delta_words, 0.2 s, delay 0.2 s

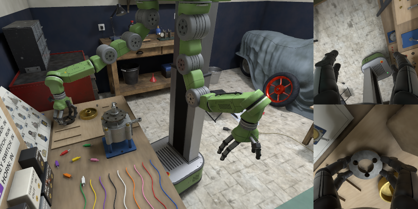R -529 623 854, 0 100 0, 29 0 96, 65, tips 19 -40 145, 18 40 143, -18 40 143, -18 -40 142. L 340 575 535, 0 100 0, -100 0 -3, 126, tips 18 74 147, 18 -74 147, -18 -74 147, -18 74 147. Base. Camera 645, 0 52 85, 100 1 0

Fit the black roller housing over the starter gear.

R up 23 near 1 tipaway 0 close 15t499529493i500458484m500459486r500540485 L right 0 tipaway 0 B500500500
